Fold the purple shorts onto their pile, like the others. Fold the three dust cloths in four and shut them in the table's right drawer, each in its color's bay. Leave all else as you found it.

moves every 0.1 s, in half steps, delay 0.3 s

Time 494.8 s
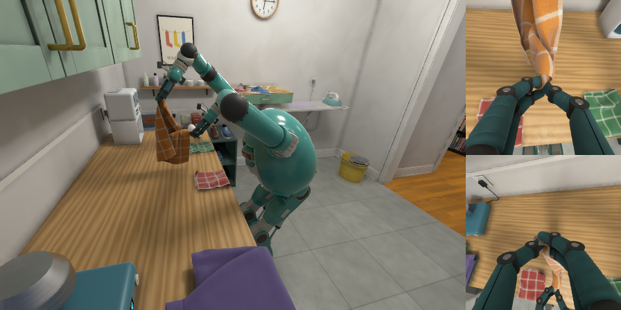C527 R422549478449578465464518591000t500495646i512499646m488505647e464531567 L453593488431571490484498599000t500505646i512493647m488496648e501543420

R495490507502502511500e495506503 L463522491496502520500
R495492505500502510500e495506503 L465518491496502520500
R497492506500502510500e495504503 L465518491497502518500
R497490504500502508500e496504501 L467516492497502516500
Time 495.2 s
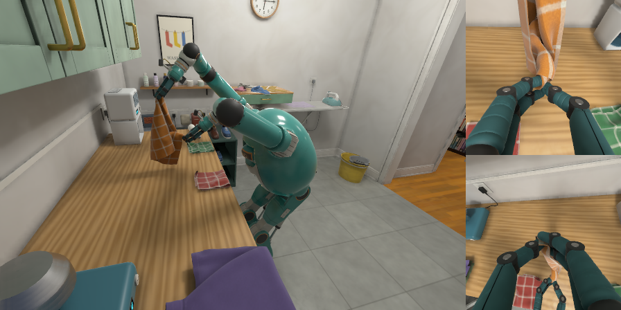C527 R421547479442574466464514592000t500495646i512499646m488505647e463531568 L444598486420559489486499599000t500505646i512493647m488496648e498547420

R495492503500502508500e496506499 L469516492497502514500
R494494501501500506500e494508499 L473512493497502514500
R496492501501500506500e494506499 L475510493500500512500
R498494502e494506499 L479508494498500510500
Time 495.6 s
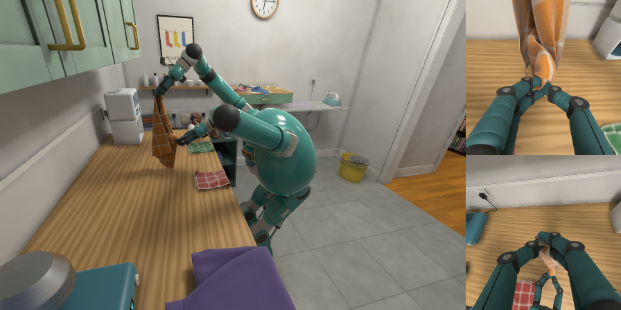C527 R420545480437570467464512593000t500495646i512499646m488505647e462532568 L437602485413548489487500599000t500505646i512493647m488496648e495552420

R498498502499502504500e494508499 L483508495499502508500
R498496500499502504500 L485506495499502508500t500479488
R498496500501500504500 L489504496499500506500
L494502499
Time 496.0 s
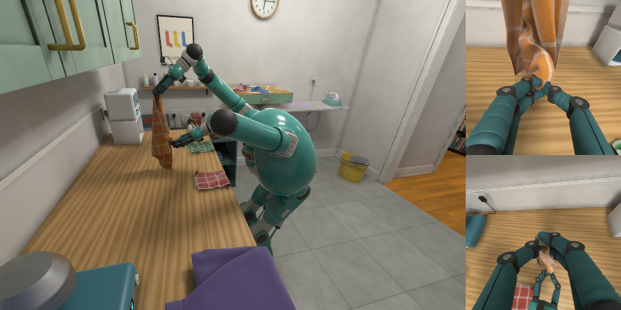C527 R419544481434568467464510593000t500495646i512499646m488505647e461534568 L431603483409540489488500599000t500505646i512493647m488496648e493555419

hold
L500500500
hold
hold
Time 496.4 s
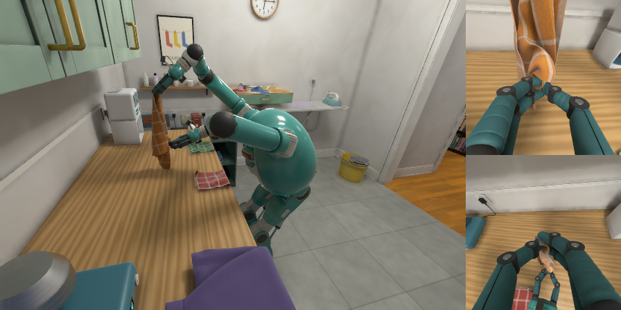C527 R419543481432566468464509593000t500495646i512499646m488505647e461534568 L429604483408537489488500599000t500505646i512493647m488496648e492557419

hold
hold
hold
hold
